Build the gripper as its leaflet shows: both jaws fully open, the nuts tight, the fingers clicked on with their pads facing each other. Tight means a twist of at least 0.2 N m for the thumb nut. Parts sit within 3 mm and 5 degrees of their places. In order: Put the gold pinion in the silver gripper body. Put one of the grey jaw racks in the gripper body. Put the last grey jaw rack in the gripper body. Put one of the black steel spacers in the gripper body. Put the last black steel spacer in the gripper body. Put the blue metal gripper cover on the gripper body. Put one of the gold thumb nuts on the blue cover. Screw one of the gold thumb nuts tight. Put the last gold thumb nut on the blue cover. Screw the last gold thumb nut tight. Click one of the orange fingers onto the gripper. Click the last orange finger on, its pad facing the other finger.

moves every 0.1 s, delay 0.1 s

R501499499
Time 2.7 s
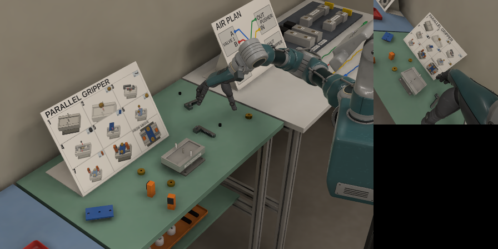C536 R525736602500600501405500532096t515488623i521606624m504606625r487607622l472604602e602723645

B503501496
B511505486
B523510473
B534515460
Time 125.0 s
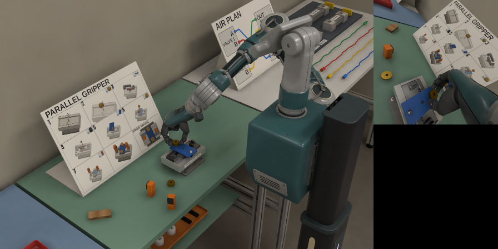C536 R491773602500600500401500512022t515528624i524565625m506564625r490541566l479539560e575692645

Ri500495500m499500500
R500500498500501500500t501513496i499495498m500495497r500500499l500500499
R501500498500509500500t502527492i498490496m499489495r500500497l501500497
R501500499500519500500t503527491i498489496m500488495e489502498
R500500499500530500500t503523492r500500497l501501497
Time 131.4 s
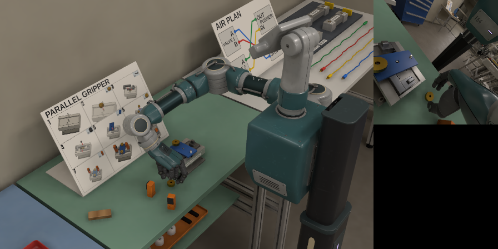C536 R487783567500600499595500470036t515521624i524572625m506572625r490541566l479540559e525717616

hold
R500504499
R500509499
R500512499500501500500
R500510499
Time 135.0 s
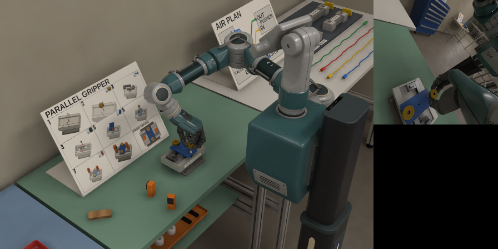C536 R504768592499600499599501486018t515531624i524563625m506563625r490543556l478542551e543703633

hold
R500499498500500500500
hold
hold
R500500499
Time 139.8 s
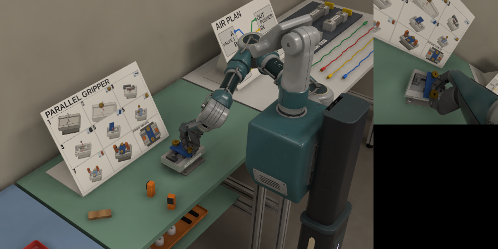C536 R504773591500600499449501586018t515530624i524563625m507563625r490543556l478542551e554707640

hold
hold
R500499499t501513496i499494498m499493497
R499498500t500505499i500498499m500497499
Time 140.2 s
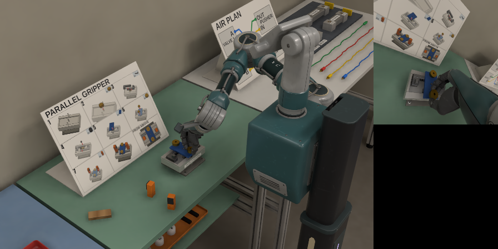C536 R504773591500600500454500589018t515530624i524563625m507563625r490543556l478542551e552706639

Rt500499500i500501500m500501500
R500499499500499500500t500499500
R500499499500489500500t500499500i500502500m500502500
R500499499500477500500t500499500i500503500m500503500
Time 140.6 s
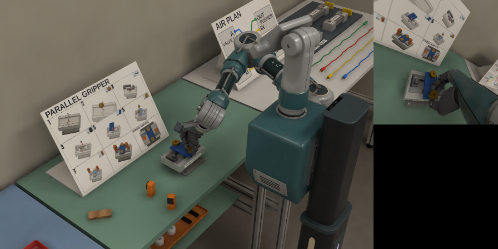C536 R503773591501600500454501589022t515528624i524564625m506564625r490543556l478542551e552705639

R501499499500462500500t500496500i500506500m500505500r500500501l500500501e539491517
R501500499500451500500t500495499m500505500r500498504l500499504
R501500498500445501500t500497500r500499503l501497504e560492517
R501500498500445501500r500498506l500499504
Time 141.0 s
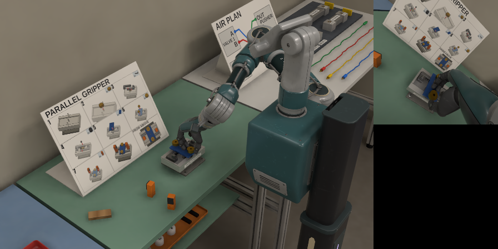C536 R503772591502600500416501555030t515524624i524569625m506569625r490542558l478541552e567702645

R501499498500451501500i500501500l500500503e543486506
R501499498499457501500m500501500r500500504l500500503e525478499
R500499499499461500500r500500502
R499499500499467501500r500500502l501500502
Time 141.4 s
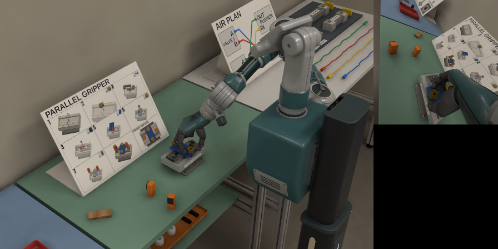C536 R504773591501600501401501484033t515523624i524571625m506571625r490540563l478540557e584696648

R499499500500472501500r500500502
R500499500500474501500l501500501e502504501
R499499499500472500500e503524506
R500501499500468500500e500540507
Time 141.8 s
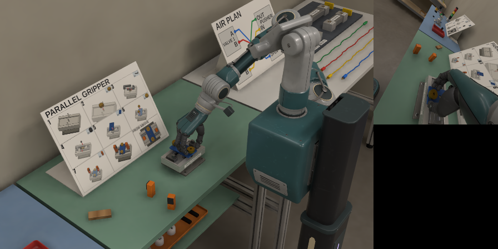C536 R504772591500600501418501443034t515523624i524571625m506571625r490540566l479540559e585691647

R500500498500465500500e497544506
R501500498500462500500e488542502
R501500498500454500500
R500500498500448500500
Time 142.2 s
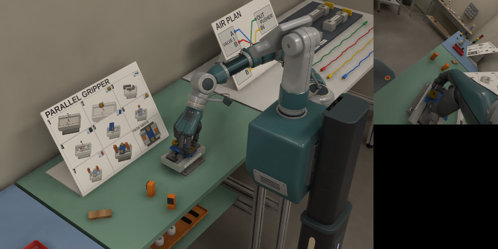C536 R504773591500600501456501410034t515523624i524571625m506571625r490540566l479540559e582707649

R499499498500445500500e456508490
R500500498501444500500
R500500499501444500500e453501483
R500501499501445500500e454493481
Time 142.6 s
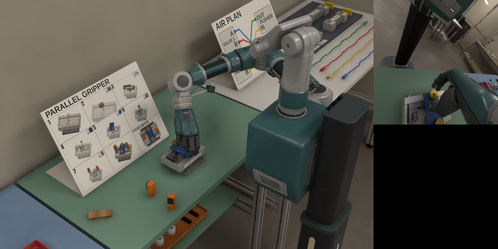C536 R504772591499600499533500406034t515523624i524571625m506571625r490540566l479540559e565713645

R500500499502445500500e458487479
R500500500502447500500
R500500500502457500500e473490483
R500500500502469500500e480483486
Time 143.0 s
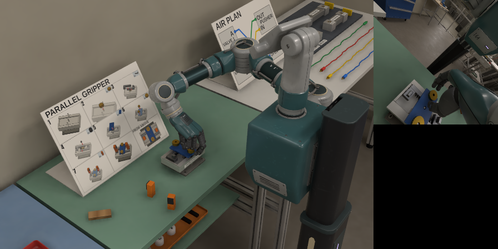C536 R504772591499600498591500459034t515523624i524571625m506571625r490540566l479540559e548710637

R500500500502484500500
R500500499501495500500
hold
hold
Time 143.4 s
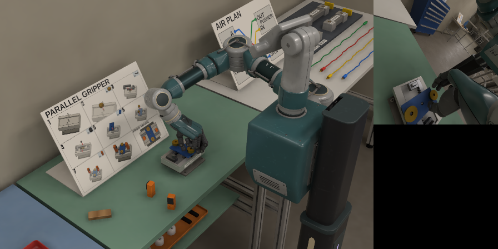C536 R504772591500600499599500486034t515523624i524571625m506571625r490540566l479539559e543706633

hold
R500500499t500504500i500497500m500497500
Rt500505500i500496500m500496500
R500501499t500505500i500496500m500496500
Rt500505500i500496500m500496500
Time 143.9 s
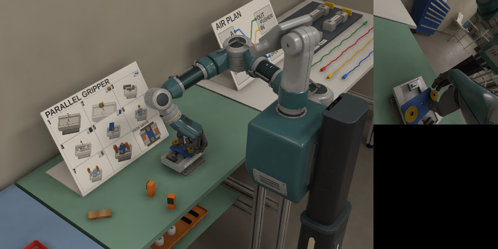C536 R504773592500600499599500486028t515526624i524569625m506569625r490540566l479539559e543706633

Rt500499500i500496500m500496500
Rt500499500i500496500m500496500
Ri500496500m500496500
R500499499500502500500i500495500m500500501
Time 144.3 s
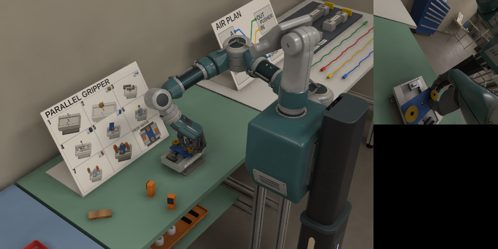C536 R504773592500600499599500486022t515526625i524563625m506564625r490540566l479539559e543706633

R500499499500511500500t500503500i499500500m500499500
R500500499500523501500t501511498i499497499m500496498r500500499e510500507
R500500499500537501500t502518495i499493497m500492496r500500497l500500497
R500500499500548500500t502515496e528502517
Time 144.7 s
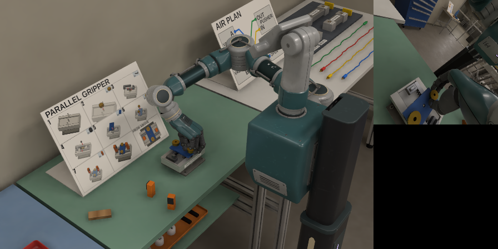C536 R504773592499600500593501463019t514529625i524562625m506563625r490540566l479539559e545706635

R500500499500553500500t502516495i499492497m499492497r500500497
R500499499500554500500t503517494i498491497m499491496r500500497l501501498e542500520
R500499499499554500500t504519494i498490497m499489496l501501498
R500499499499554501500r500500497l501501498e547498516
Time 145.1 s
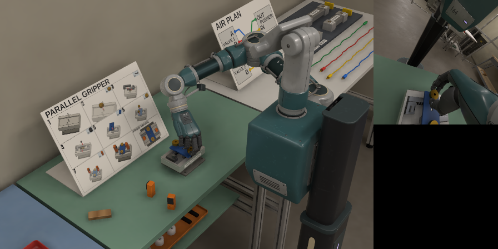C536 R504773591500600500540501408017t514530624i524562625m506563625r490540561l479540555e560707643

R500499499500554501500l500500498
R500500499500553501500r500501497l500500498e541488508
R500500499500547501500
R500499499500541501500r500501498l500501498e523475500
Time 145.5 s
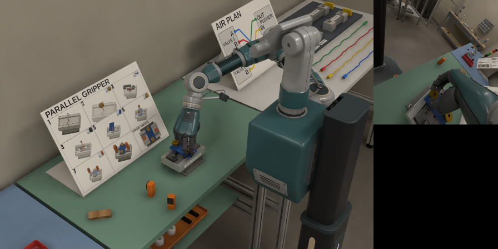C536 R504773591500600501463501407017t515531624i524562625m506563625r490541558l479541553e578704648

R499500500500537500500
R500499499500532500500t502516495i498490497m500491496r500501498
R500499499500529500500t502518494i498489496m500491496e506484498
R500500499500528500500t501516495i498490497r500501499e505498500
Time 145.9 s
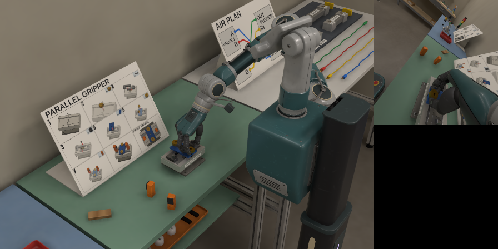C536 R504773591500600500422500438017t515530624i524562625m506563625r490542556l478542551e584693647

R501500498500528500500t501512496i498492497m500494497r499501500
R501500498501531500500
R500500499501535500500t502514496m500492497
R500500499500539500500t503516495i498491497m499491496
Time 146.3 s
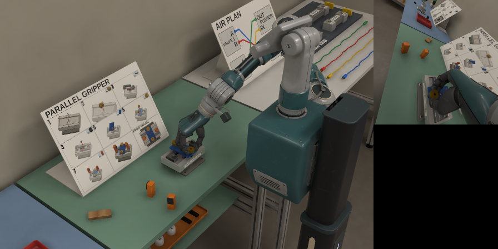C536 R504773591500600501403501477018t514530624i524562625m507563625r489543556l478542551e585695648

R499500499500546500500t503518494i498490497m499490496e470513498
R499500499500551500500i498489496
R499499499500554500500e445508486
R499499499500551499500t502519494i498490497
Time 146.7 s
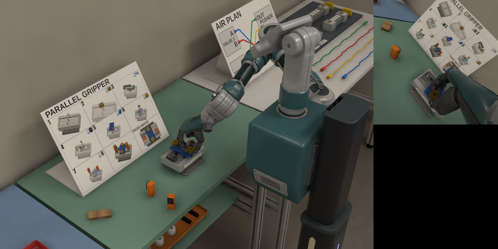C536 R504773591500600500410500544017t515530624i524562625m506562625r489543556l478542551e574702647

R500499499501541499500
R500499499501529499500
R500499499501515499500
Rt503519494i498491497m500492497
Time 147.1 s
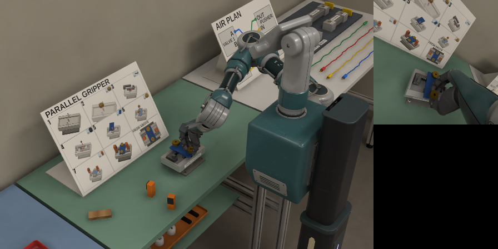C536 R503773591500600500446500584017t514530624i524561625m506562625r489543556l478542551e556706641

Rt503514496i499494498m500494498
hold
R500499499500500500500t501510498i499495499m500496499
Rt500502500i499499500m500499500
R500498499t500499500i500501500m500501500
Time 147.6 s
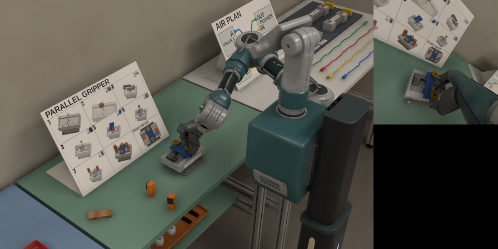C536 R503773591501600500447500585018t514529624i524561625m506563625r489543556l478542551e554706640

Ri500501500e500496499
R501499499500497500500t500499499i500502499m500502499
R501500498500487500500t500499500i500503500m500503500
R501500499500474500500t500495500i500507500m500506500r500499502l500499501
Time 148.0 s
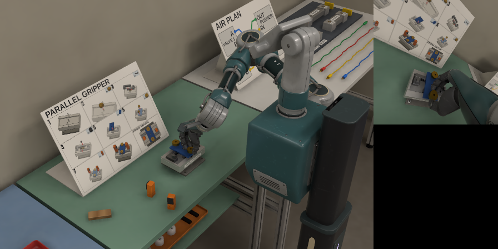C536 R503772591501600500444500583023t514527624i524563625m506565625r489543556l478542551e555705640

R500500499500460500500t501496500m500506500r500499504l501497503e542491516
R501500499500450500500i500504500m500504500l501498505
R501500498500446500500i500502500r500499506l500499503e558492515
R501499498500448501500l500500502
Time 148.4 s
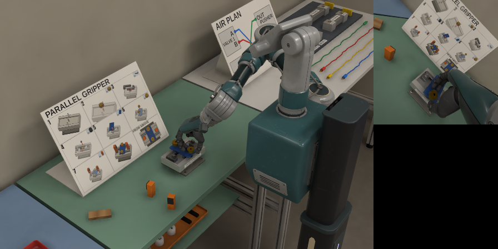C536 R504773591502600501406501535033t515523624i524570625m506571625r490541560l479539555e570702646

R500499499500455501500r500499504l501500502e534481503
R500499499499461501500l501500502
R500499499499464501500r500500502
R500499500499468501500l500500502
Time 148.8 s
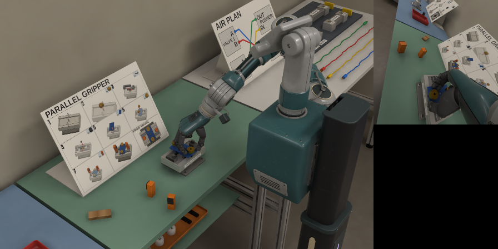C536 R504773591501600501404501471033t515523624i524571625m506571625r490540565l479539557e584695648

R499499500500472500500
R499499499500474500500e499507502
R499500499500472500500
R501500499500468500500
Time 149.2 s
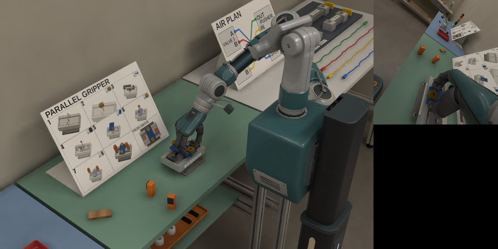C536 R504773591500600501425501434033t515523624i524571625m506571625r490540566l478539559e584691647

R501500498500464500500
R501500498500460500500
R500500498500454500500e471519497
R500500498500448500500e462512493
